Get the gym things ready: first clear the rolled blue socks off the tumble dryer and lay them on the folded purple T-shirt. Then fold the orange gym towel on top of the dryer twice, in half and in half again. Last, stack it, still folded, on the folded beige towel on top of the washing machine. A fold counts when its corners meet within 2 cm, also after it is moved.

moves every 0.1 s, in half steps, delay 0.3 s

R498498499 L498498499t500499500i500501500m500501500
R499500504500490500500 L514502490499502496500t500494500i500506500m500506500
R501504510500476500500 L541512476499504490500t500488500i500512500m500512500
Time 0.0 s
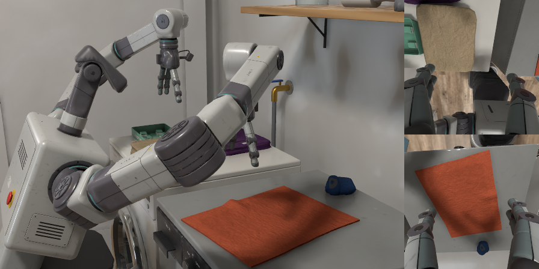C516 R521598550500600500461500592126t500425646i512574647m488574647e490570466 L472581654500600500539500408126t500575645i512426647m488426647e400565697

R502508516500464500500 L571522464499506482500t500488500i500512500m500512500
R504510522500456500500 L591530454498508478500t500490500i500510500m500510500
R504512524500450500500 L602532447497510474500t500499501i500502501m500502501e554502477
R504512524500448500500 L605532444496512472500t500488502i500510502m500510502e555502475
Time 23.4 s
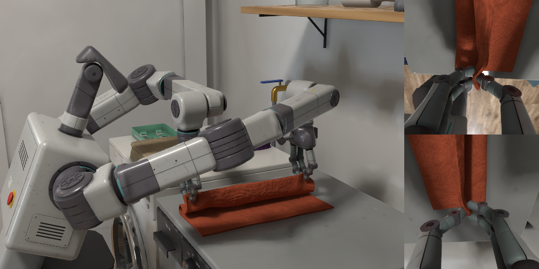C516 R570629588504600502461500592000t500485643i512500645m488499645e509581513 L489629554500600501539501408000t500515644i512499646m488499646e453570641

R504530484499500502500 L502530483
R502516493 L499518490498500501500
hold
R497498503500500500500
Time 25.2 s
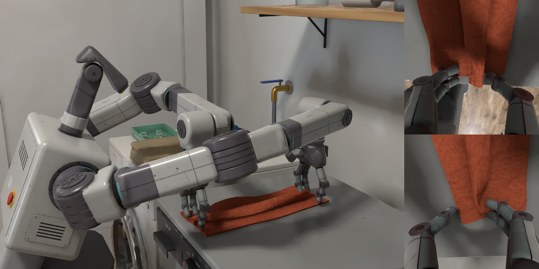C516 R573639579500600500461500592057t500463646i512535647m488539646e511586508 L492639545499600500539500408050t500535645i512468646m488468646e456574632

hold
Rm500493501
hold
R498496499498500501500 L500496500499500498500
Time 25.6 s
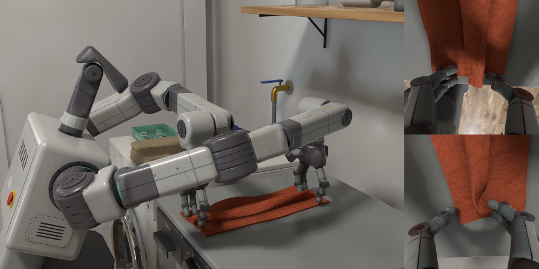C516 R573639579500600500461500592059t500463645i512536646m488541646e511586508 L492639545499600500539500408050t500534645i512467646m488467646e456574632

R503494489493500498500 L505494488493500496500
R508492477486500494500 L508490477486500494500
R507486473483500492500e495484518 L509486473483500492500
R506478476481500493500 L508478475481500493500
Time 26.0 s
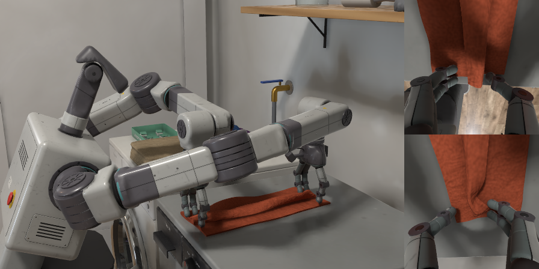C516 R573638579500600500461500592056t500463645i512536646m488536647e511586508 L493638545500600500539500408050t500534645i512467646m488467646e456574632

R503460482481500491500 L503460482481500491500
R502450491481498493500 L500444494481500493500
R495444497482492495500 L496434507486500494500
R490452501485482498500 L489438522
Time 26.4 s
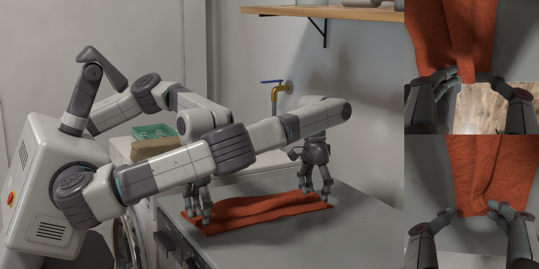C516 R576636574505599488461513591056t500463645i512536646m488536647e509581510 L495636539505599488539487409050t500534645i512467646m488467646e456575633

R490466503489456507500 L483448536507500502500
R490484503493430519500 L480460547517500508500
R492494502494418524500 L479468553521500509500
R492494502496414524500 L479468553521500509500
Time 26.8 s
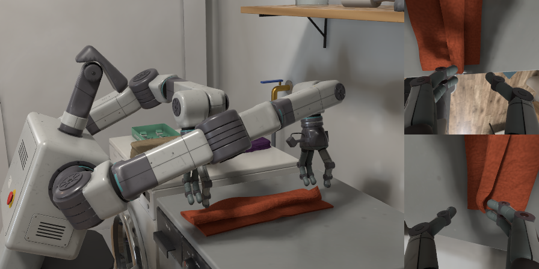C516 R576625572510597476452526584056t500463645i512536646m488536647e507576516 L494622541509597479538477410050t500534645i512467646m488467646e453570640

R489494505498410523500 L479468551519500509500
R486494504498410521500 L481474543516500506500
R487494506498412521500 L488484524509500504500
R487494506498412521500
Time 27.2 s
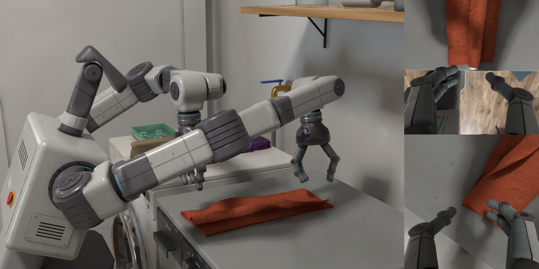C516 R574624573508597478409516538056t500463645i512536646m488536647e507577515 L490615552503600494539493408050t500534645i512467646m488467646e450565642

R489498505499410521500 L499498502
R489498505499410519500
R489496505501412518500
R489496505501410518500e505508509 L496496501
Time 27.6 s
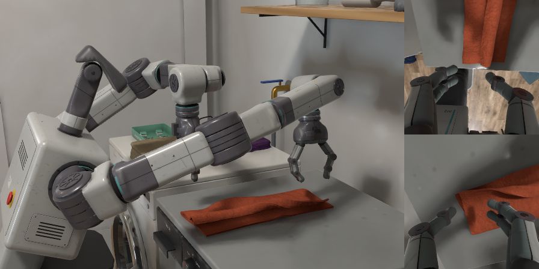C516 R572623574506598481402502481056t500463645i512536646m488536647e508578514 L489613557500600500539499408050t500534645i512467646m488467646e449564642

R493500504501412518500e501506512
R495500505502410516500 Le499498498
R495500505502408516500
R495498504504410515500
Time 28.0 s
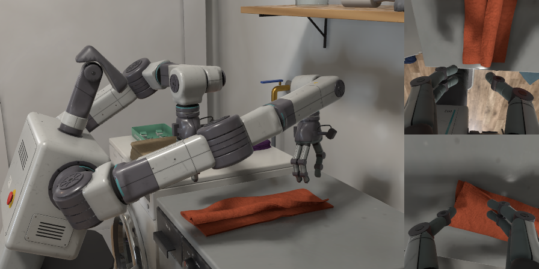C516 R571623575503599485443489419056t500463645i512536646m488536647e508579513 L489613557500600500539500408050t500534645i512467646m488467646e449564642

R497504503504408515500
R501504504504412514500
R501504504505410511500
R499504504505410511500
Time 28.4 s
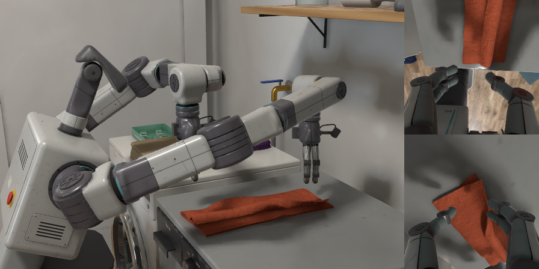C516 R570624576500599488501488401056t500463645i512536646m488536647e508580513 L489613557500600500539500408050t500534645i512467646m488467646e449563642

R501504502508408512500
R502504501507410511500
R505506503507410511500
R505506503506410509500
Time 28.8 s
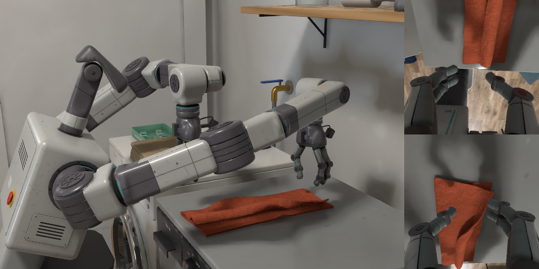C516 R571626577498600491570495428056t500463645i512536646m488536647e510583513 L489613557500600500539500408050t500534645i512467646m488467646e449563642

R503506503508408508500
R502504501510412508500
R501504502508424506500
R501502502505442505500
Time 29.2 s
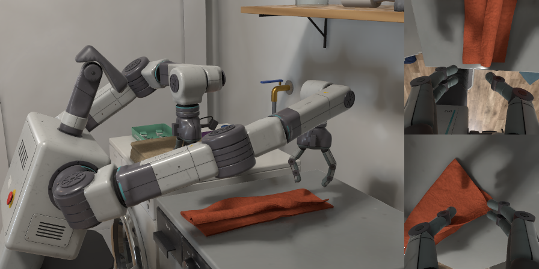C516 R573628578495600494599504488056t500463645i512536646m488536647e510586514 L489613557500600500539500408050t500534645i512467646m488467646e449563642

R499500502502466501500
R496498501502490499500
hold
hold
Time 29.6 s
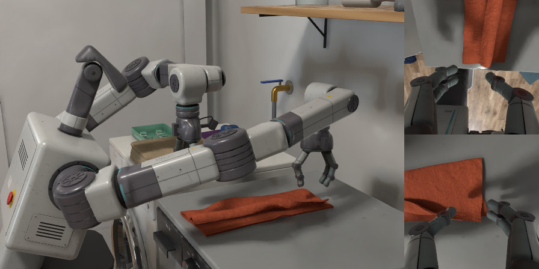C516 R574629578493600497593508536056t500463645i512536646m488536647e511587515 L489613557500600500539500408050t500534645i512467646m488467646e449563642

hold
hold
R494496502
R493496504
hold
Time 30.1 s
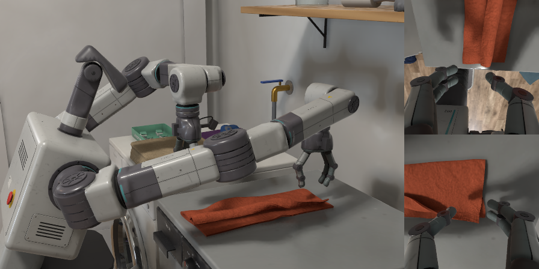C516 R574629578493600497591507540056t500463645i512536646m488536647e511587515 L489613557500600500539500408050t500534645i512467646m488467646e449563642

hold
hold
L505504505498482499500t500505500i500495500m500495500
L512510507493464498500t500510500i500490500m500489500
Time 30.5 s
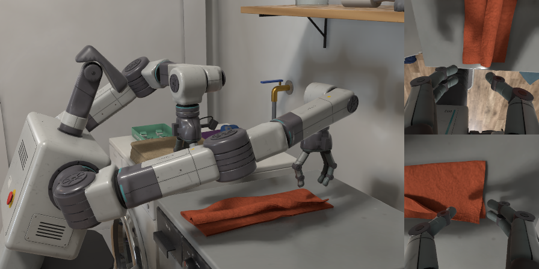C516 R574629578493600497591507540056t500463645i512536646m488536647e511587515 L489613557500600500539500408050t500534645i512467646m488467646e449563642

L519514509489450499500t500515500i500485500m500484500
L522516511488442501500t500518500i500482500m500482500
L524516512486440502500i500486500
L522516513486440502500t500508500m500492500
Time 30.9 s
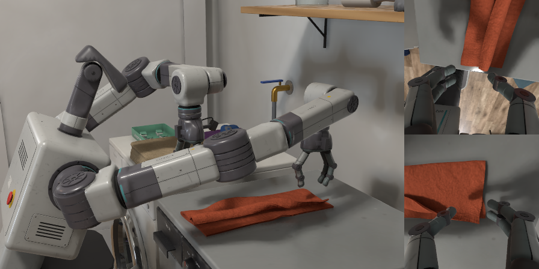C516 R574629578493600497591507540056t500463645i512536646m488536647e511587515 L492615558502600496559495419068t500543645i512458647m488458647e449564645

L522518513486440504500
L522518511487440506500e499508519
L524518512485438506500e499508519
L524516512485440506500e499510521
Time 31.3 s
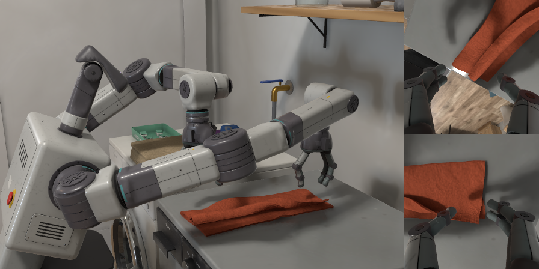C516 R574629578493600497591507540056t500463645i512536646m488536647e511587515 L497619560504599487589491454094t500556646i512445647m488445647e448566650

L522518511486442508500e501512518
L522518511484442511500
L519518509484444511500
L517518508484448511500
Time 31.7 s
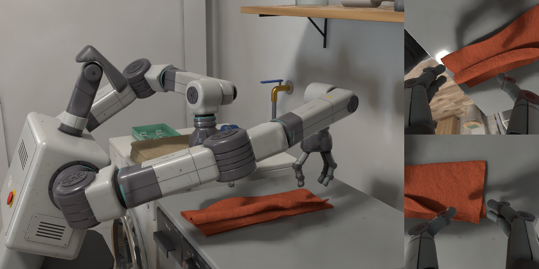C516 R574629578493600497591507540056t500463645i512536646m488536647e511587515 L502623562506598479600493494094t500556646i512445647m488445647e447566653

L512520507490464509500
L509522504495480505500
L506526498
L501530498
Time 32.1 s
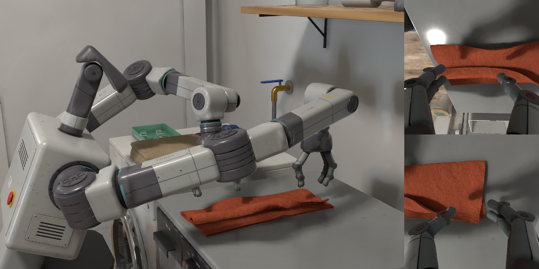C516 R574629578493600497591507540056t500463645i512536646m488536647e511587515 L507629564508595471593503535094t500556646i512445647m488445647e447569657

L499530498
L499526498
L498516499
L499504496
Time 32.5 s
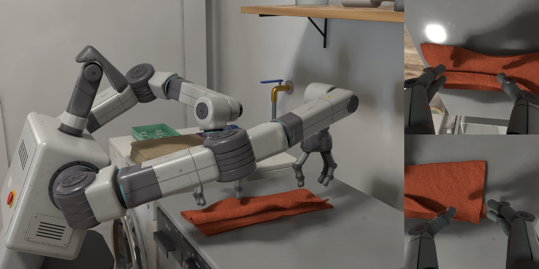C516 R574629578493600497591507540056t500463645i512536646m488536647e511587514 L509635563508595471592504539094t500556646i512445647m488445647e449571657

L505496486
L510496475
L509498466
L511498466
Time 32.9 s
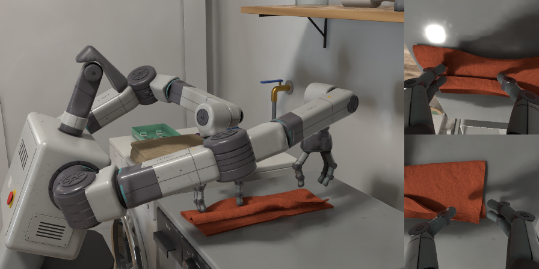C516 R574629578493600497591507540056t500463645i512536646m488536647e511587515 L509638562508595471592504538094t500556646i512445647m488445647e450572657

L511496466
L511496466
L511496466
L512498468
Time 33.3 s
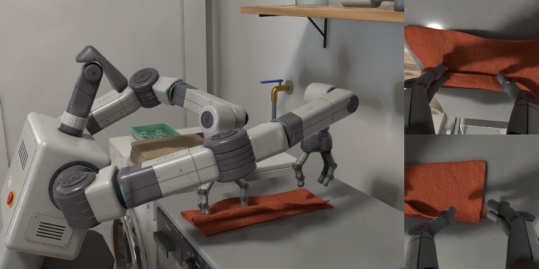C516 R574629578493600497591507540056t500463645i512536646m488536647e511587515 L512638555508595471592504538094t500556646i512445647m488445647e452573650

L512498468
L511496466
L511496466
L510492470
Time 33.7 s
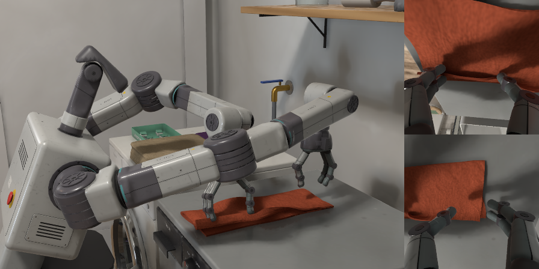C516 R574629578493600497591507540056t500463645i512536646m488536647e511587515 L515638548508595471592504538094t500556646i512445647m488445647e455575642

L507476479e503502474
L501456489e497490480
L495444504502500499500
L485440514504500501500
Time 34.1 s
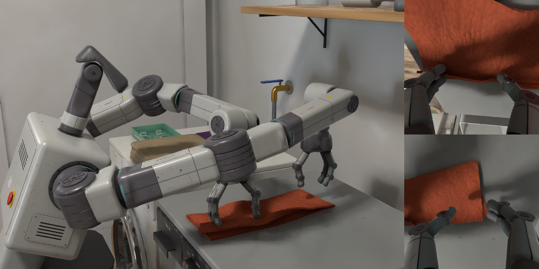C516 R574629578493600497591507540056t500463645i512536646m488536647e511587515 L518637540508595471592504538094t500556646i512445647m488445647e457577634

L474444534509500502500
L464450549513500503500
L458454557515500502500
L459456555515500502500
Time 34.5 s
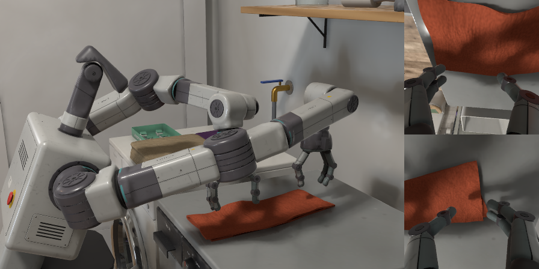C516 R573629578493600497591507540056t500463645i512536646m488536647e511587515 L517626542508596473592504538094t500556646i512445647m488445647e455572632

L465462547513500503500
L473470537511500503500
L484484519
L493492506
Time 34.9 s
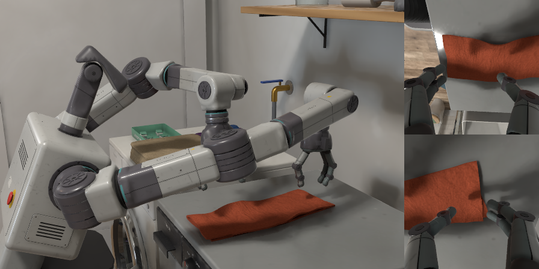C516 R573629578493600497591507540056t500463645i512536646m488536647e511587515 L508616555506599484592500539094t500556646i512445647m488445647e448562640

hold
hold
R498510499500496500500t500497500i500503500m500503500 L496498501
R499526496500494500500t500496500i500504500m500504500
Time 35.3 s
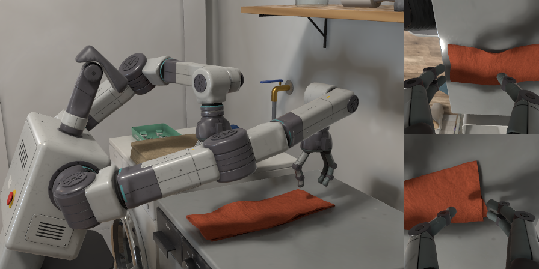C516 R574629578493600497591507540056t500463645i512536646m488536647e511587515 L506614557505599487592500539094t500556646i512445647m488445647e447561641

R499538496499494498500
R501536496499492498500
R501532496500492500500
R499528498500494500500
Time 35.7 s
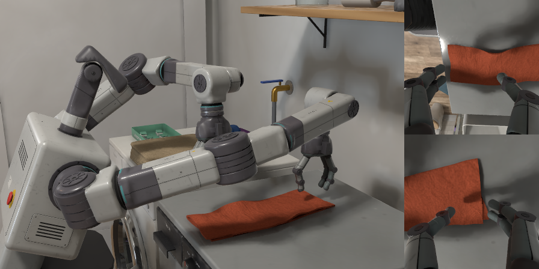C516 R574634578494600497590507543062t500460645i512539646m488539647e512590513 L506614557505599487592500539094t500556646i512445647m488445647e447561641

R498516499499496498500
hold
hold
hold
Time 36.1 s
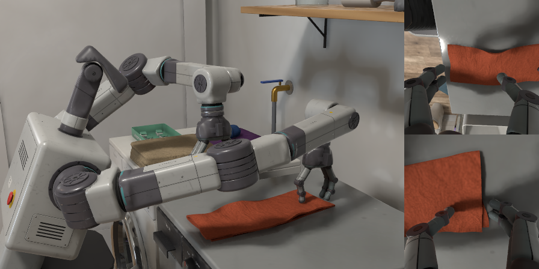C516 R575641577494600496588507547063t500459645i512540646m488540647e512592512 L506614557505599487592500539094t500556646i512445647m488445647e447561641

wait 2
R496500501
R496502499
R496502499
R496504499
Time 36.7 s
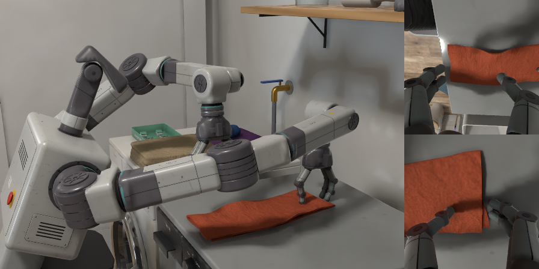C516 R575641577494600496588507547064t500459645i512540646m488540647e512592512 L506614557505599487592500539094t500556646i512445647m488445647e447561641

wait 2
R496504499t500505500i500495500m500495500
R493504498501500502500
R491506496499500502500
R491506496499500502500t500505500i500495500m500495500
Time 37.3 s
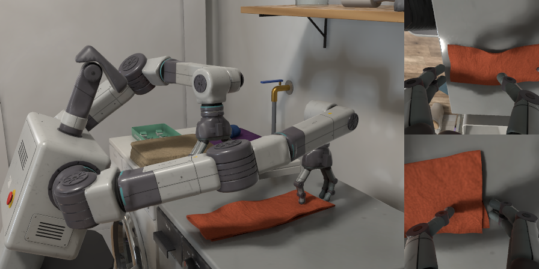C516 R575641577495600497588506547063t500460645i512540646m488540646e512592511 L506614557505599487592500539094t500556646i512445647m488445647e447561641

R491506496499500502500t500505500i500495500
R491506496t500505500
R491506496499500502500t500505500i500495500
R491506496497500505500t500505500i500495500
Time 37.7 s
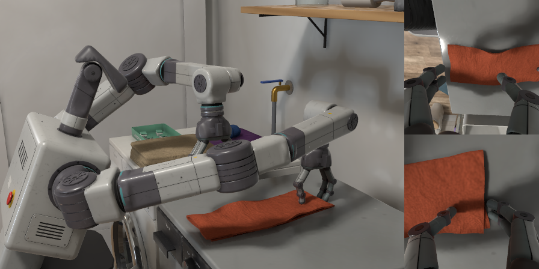C516 R574641577494600496588507547055t500464645i512534646m488538646e512592510 L506614557505599487592500539094t500556646i512445647m488445647e447561641

R489506497t500505500
R489506497t500505500i500495500m500500501
R491508496497500505500t500505500i500495500
R491508496t500505500
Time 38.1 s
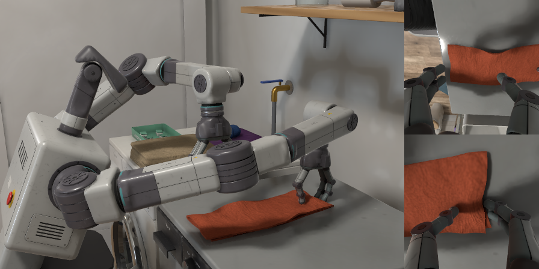C516 R573641576492600496588509547048t500468645i512529646m488538646e512592510 L506614557505599487592500539094t500556646i512445647m488445647e447561641

R489508497497500505500t500505500i500495500m500500501
R488508495496500507500t500505500i500495500
Rt500505500m500499500
R491510496496500507500t500505500i500495500m500499500
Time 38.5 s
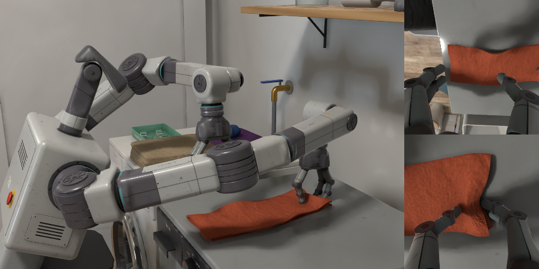C516 R571640575491599495588510547042t500474645i512524646m488542646e512592509 L506614557505599487592500539094t500556646i512445647m488445647e447561641

R488510495494500510500t500505500i500495500m500499500
R488510495494500510500t500505500i500495500m500499501
R488512495494500510500t500505500i500495500m500498501
R488512495t500505500i500495500m500498502
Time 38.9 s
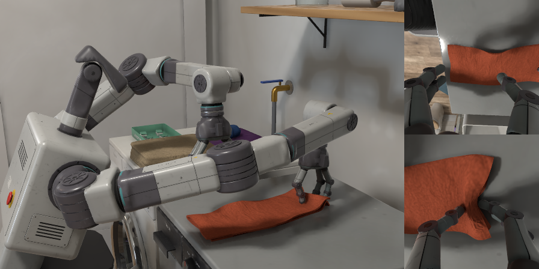C516 R571640575489599494587513547037t500478645i512520647m488546645e512592510 L506614557505599487592500539094t500556646i512445647m488445647e447561641

R488512495t500505500i500495500
R488514495t500506500i500494500m500497502
Rt500506500i500494500m500497502
Rt500506499i500493499m500497501
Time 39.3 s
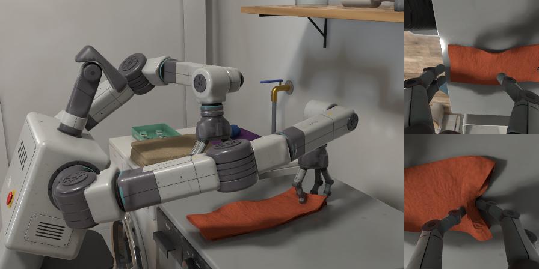C516 R570640574487599492587516547032t500483646i512515647m488550645e512592511 L506614557505599487592500539094t500556646i512445647m488445647e447561641

Rt500507499i500492499
R493514498t500508497i500493497m500493501
Rt500519491i500484493m500483501
Rt500529483i500475487m500473499
Rt500530481i500472486m500469499
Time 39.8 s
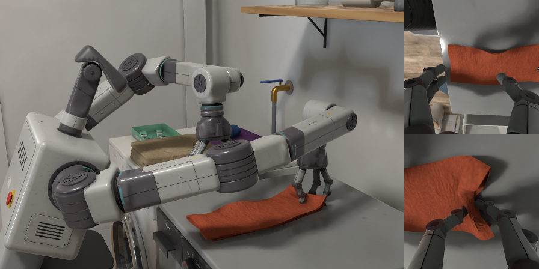C516 R569640574487599492587515547029t500487647i512513648m488552645e512592510 L506614557505599487592500539094t500556646i512445647m488445647e447561641

Rt500528483
R493504498t500528483i500470486m500487499
R495500497i500469486m500492499
R495494497499500502500t500528483m500492498
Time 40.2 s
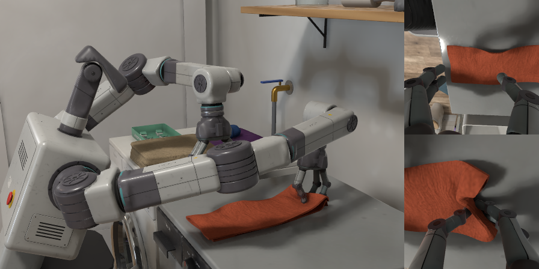C516 R569641574485599492587517547010t500494644i512513647m488529644e512593510 L506614557505599487592500539094t500556646i512445647m488445647e447561641

R493488498t500529483i500467485m500491498
R491476498
R491466498t500529482i500465484m500491498
R491458498t500530481i500464483m500490497
